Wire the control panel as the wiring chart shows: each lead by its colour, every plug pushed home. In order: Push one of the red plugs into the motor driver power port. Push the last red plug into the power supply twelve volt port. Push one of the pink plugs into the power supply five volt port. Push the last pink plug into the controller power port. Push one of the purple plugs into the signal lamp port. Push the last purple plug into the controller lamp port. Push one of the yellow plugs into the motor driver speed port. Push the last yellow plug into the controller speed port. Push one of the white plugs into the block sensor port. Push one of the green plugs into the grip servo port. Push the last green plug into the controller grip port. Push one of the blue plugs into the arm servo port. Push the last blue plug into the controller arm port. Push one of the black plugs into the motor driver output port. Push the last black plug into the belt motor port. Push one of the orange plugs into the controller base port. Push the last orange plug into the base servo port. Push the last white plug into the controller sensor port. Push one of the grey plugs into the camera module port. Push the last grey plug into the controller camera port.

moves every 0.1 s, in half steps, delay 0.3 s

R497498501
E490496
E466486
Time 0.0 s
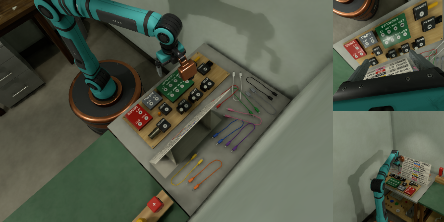C564 R492695399501600499583500555110

E432471
E399457
E376448
E369445
E379450
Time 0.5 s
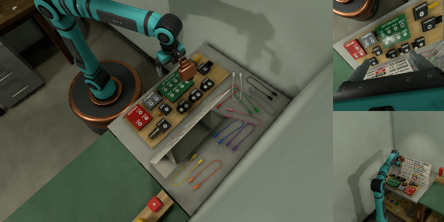C564 R492695399501600499583500555110

E405461
E442476
hold
hold
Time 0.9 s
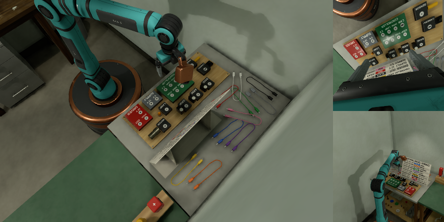C564 R492695399501600499583500555110

hold
hold
hold
hold
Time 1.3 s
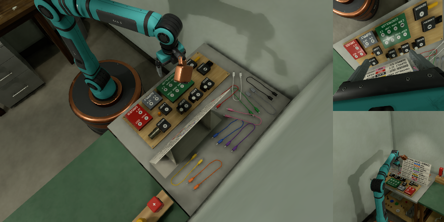C564 R492695399501600499583500555110

E502503
E515520
E537549
E563584
E586615
E600634
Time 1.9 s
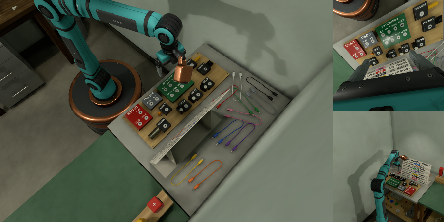C564 R492695399501600499583500555110

E603639
E594627
E575601
E548564
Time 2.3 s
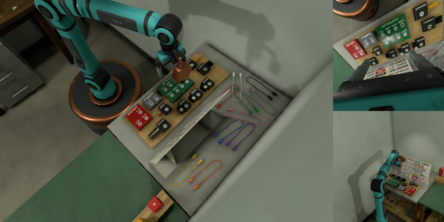C564 R492695399501600499583500555110

hold
hold
hold
hold
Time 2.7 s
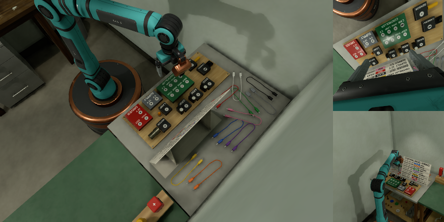C564 R492695399501600499583500555110

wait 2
R502498501498502499500
R506500502496506499495
R513504502493512500500
R521506501489518502495
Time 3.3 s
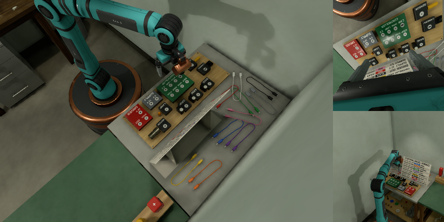C564 R492695399501600499583500555110

R528510501485522502500
R534512501483526502495
R535512502482528500500
R537512502482528500495
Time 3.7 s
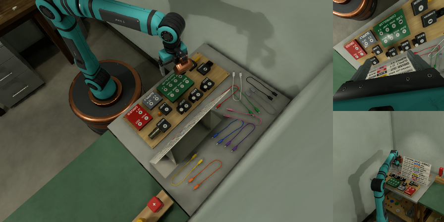C564 R495696399500600495587502550100

R536512502482528501500
R535512502482528502495
R535510502481528500500
R534512503481528501496
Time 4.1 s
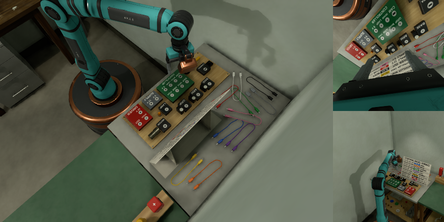C564 R501699400497599485594508533090

R535512501481528502500
R534512501481528503495
R536512502482528502500
R536510504482528501495
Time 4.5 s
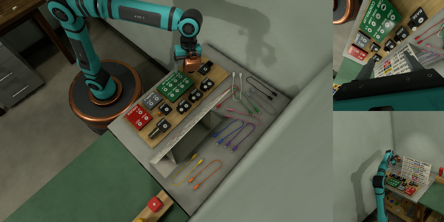C564 R509702400492596473599512512081

R536512504482528502500
R534510502482528501495
R534510501482530502500
R533510503482530501495
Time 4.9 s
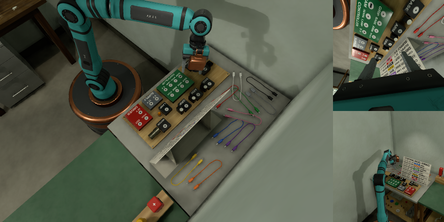C564 R516705400485592464599514493071

R534510505482528502500
R532512504480528503495
R533510505482528501500
R534512505482528502495
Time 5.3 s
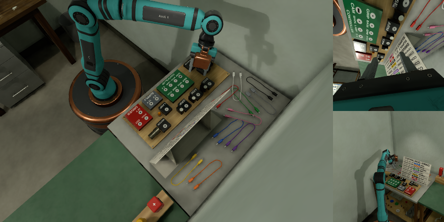C564 R523707401476587458595513473061

R534510503481528501500
R533512504481528502495
R534512504481528503500
R534512506483528503496
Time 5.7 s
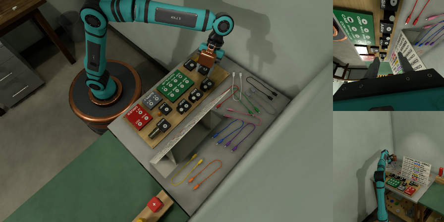C564 R529709401469583453590510457051

R534514504482528502500
R534518500484524502495
R533530494487520500500
R532542485492514499497
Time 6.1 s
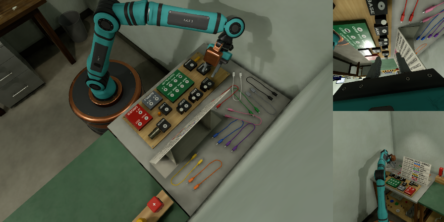C564 R537712402457576450579505439042

R532558476494508500500
R532568472499504501497
R530568470
R525560474500500500500
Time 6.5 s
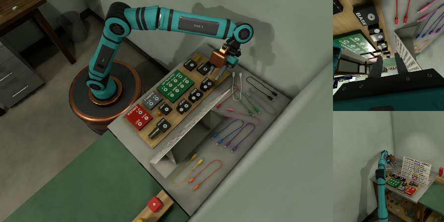C564 R543719400451572450571500430034

R517542480
R511528486
hold
R500502497500500500503
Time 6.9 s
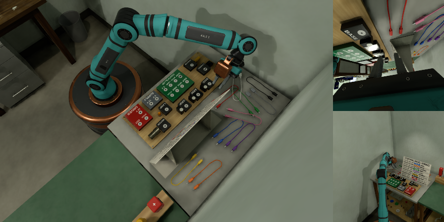C564 R549730396450571451570501429031

hold
hold
R497496500500500500496
R497496500
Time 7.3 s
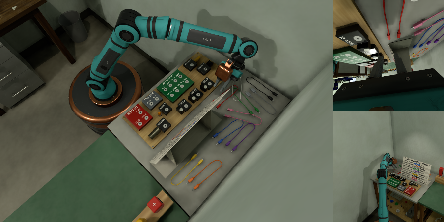C564 R550734394450571450571500429031

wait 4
R496494501
hold
R496494501
hold
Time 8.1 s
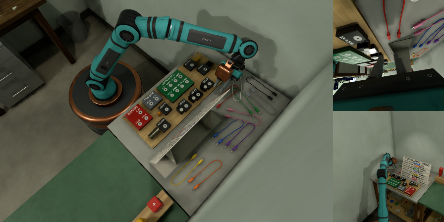C564 R550734394450571450571500429030

hold
E500503
E500513
R497496500 E500521
E500520
hold
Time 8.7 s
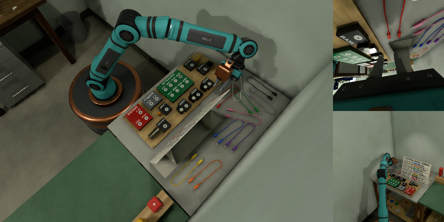C564 R550733394450571450571500429030

hold
hold
hold
hold
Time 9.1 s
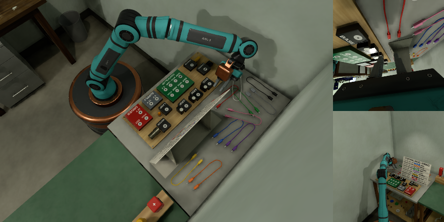C564 R550733394450571450571500429030

hold
R499500496
R499506490497500500503
R501516479496502501500
R503524469496502504495
R507532459494504506500
R507536453494504506500
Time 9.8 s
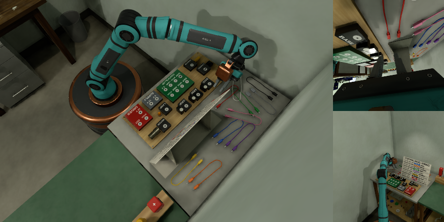C564 R550734393450571450571500429030

R506536456493504504500
R503536459493504504500
R503536467493502504500
R502534477496502504503
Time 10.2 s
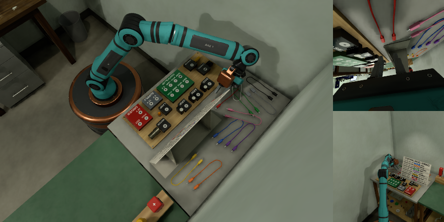C564 R551740386447567449569500428028

R502532489
R500528494
R499526499499500499496
R497524500
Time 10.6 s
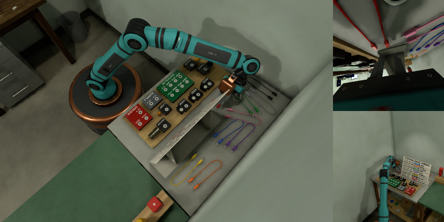C564 R552747380444564448568499426029

R497518503
R499510501
hold
hold
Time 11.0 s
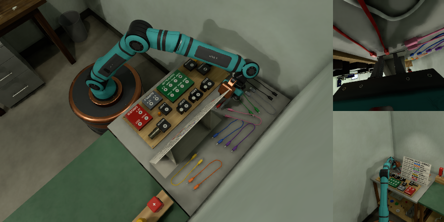C564 R553753379443563448567499426027

R497498500
hold
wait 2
R497498503503500500500
hold
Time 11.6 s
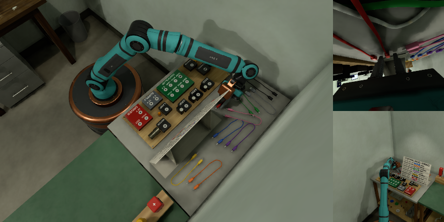C564 R553754379443563448567499426027

R497498503
hold
R497500500
R497500500
R497500500
hold
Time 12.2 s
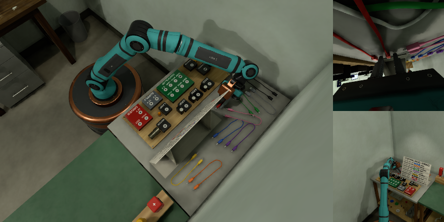C564 R553755379443564448567500426027

R497500500
hold
R497500500
hold
R499500501
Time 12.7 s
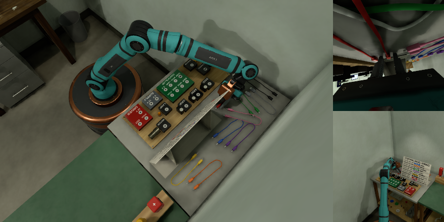C564 R553755379443564448567500426027

hold
R497496500
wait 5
R499496501500500500473
hold
hold
hold
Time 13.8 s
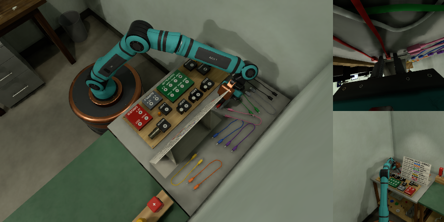C564 R553756379443564448567500426027

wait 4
R499492501
R500486503
R502476504
R503466506
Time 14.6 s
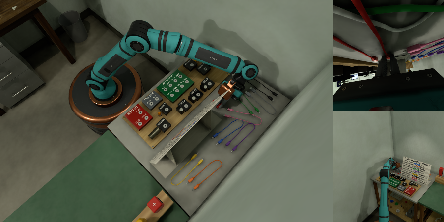C564 R553755379443564448567500426011

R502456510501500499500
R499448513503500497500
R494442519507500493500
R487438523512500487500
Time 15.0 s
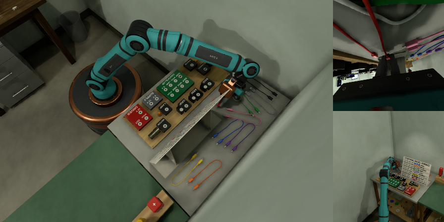C564 R553751380443564448567500426011

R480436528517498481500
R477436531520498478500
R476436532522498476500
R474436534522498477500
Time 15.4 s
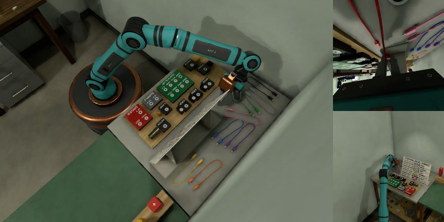C564 R553742384447570452567500426012

R474436533523498475500
R473434535523498475500
R474434536523498475500
R475436535522498477500
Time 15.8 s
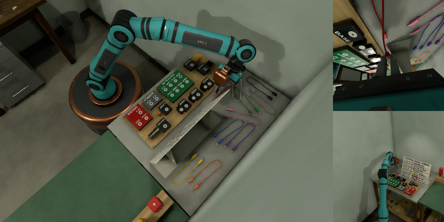C564 R548730389459582461569500427011

R477440530521498478500
R479448527518498481500
R483458523514498486500
R487472516510500490500
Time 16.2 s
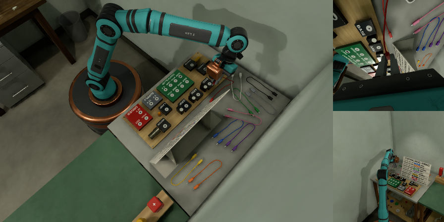C564 R544719396472592473570500428011

R493484507
hold
hold
hold
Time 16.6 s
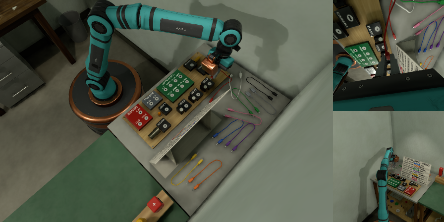C564 R542713399480596481570500429011

hold
hold
hold
hold
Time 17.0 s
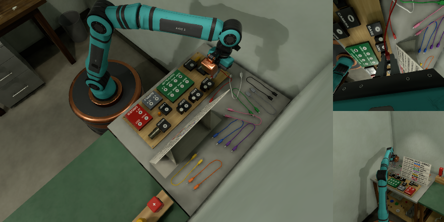C564 R542712399481596481570500429011

hold
hold
hold
hold
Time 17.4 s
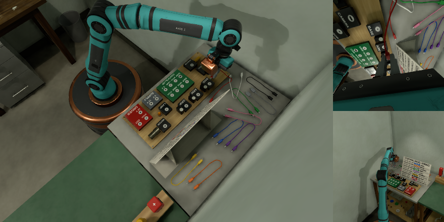C564 R542712399481596481570500429011

hold
hold
hold
hold
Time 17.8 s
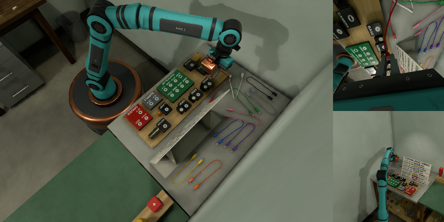C564 R542712399481596481570500429011

hold
hold
hold
hold
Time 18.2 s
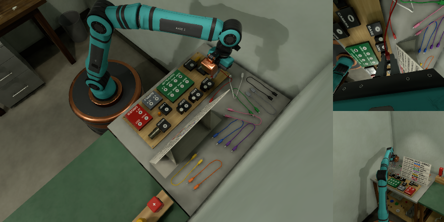C564 R542712399481596481570500429011

R501492504501500499500
R506486508503500497500
R514476514504500496500
R521468518507500493500
R528460522510500490500
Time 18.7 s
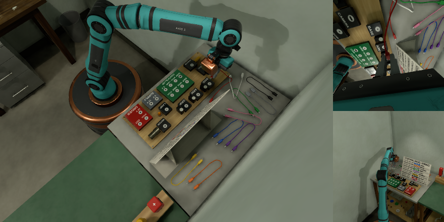C564 R542712399481596481570500429011

R533454527511500489500
R534452528510500487500
R536450529510498487500
R534450528510498487500
